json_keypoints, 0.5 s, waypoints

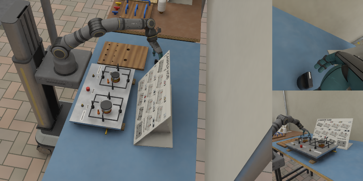R 609 124 27, 0 0 -100, 62 -78 0, 53, tips 12 7 104, 20 72 105, 6 73 105. Base. Camera 669 -1190 1229, -9 65 -76, 99 17 3
{"arm": {"points": [609.4, 125.0, 147.1, 586.3, 153.0, 27.1, 631.9, 96.0, 27.2], "thumb": [12.5, 6.8, 104.2], "index": [19.9, 72.1, 105.4], "middle": [5.9, 72.7, 105.3]}, "base": [0.0, 0.0, 0.000]}

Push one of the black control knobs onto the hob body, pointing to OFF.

{"arm": {"points": [609.6, 126.2, 124.1, 587.0, 154.4, 4.0, 632.6, 97.6, 4.2], "thumb": [12.5, 6.6, 104.2], "index": [19.9, 71.7, 105.4], "middle": [5.9, 72.9, 105.4]}}
